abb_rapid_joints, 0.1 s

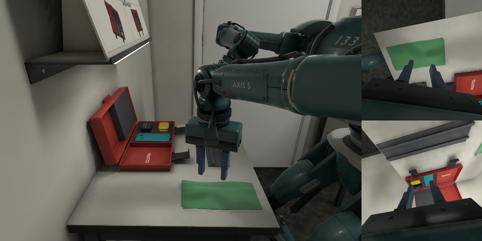R joints 97 37 -91 132 -117 90 -84, 419 -91 135, 55 3 -83, -1 100 3, 40. L joints 103 44 -108 111 97 -80 -48, 418 177 62, -3 2 -100, 92 -39 -4, 42. Torso joints 307. Base. Camera 479 592 378, 2 -91 -42, -100 -2 -1
T_ROB_R: MoveAbsJ [97.2,36.5,-91.3,131.5,-117.4,89.9,-84.5], vmax, fine, tool0;
T_ROB_R: g_MoveTo 40.0;
T_ROB_L: MoveAbsJ [102.7,44.1,-107.8,110.9,96.6,-80.2,-48.3], vmax, fine, tool0;
T_ROB_L: g_MoveTo 42.0;
Set_torso [306.9];
Set_base [0.0,0.0,0.0];

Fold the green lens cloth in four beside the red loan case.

T_ROB_R: MoveAbsJ [96.9,39.5,-93.5,131.0,-125.6,87.5,-87.0], vmax, fine, tool0;
T_ROB_L: MoveAbsJ [101.8,45.4,-108.4,112.7,95.0,-78.9,-38.5], vmax, fine, tool0;
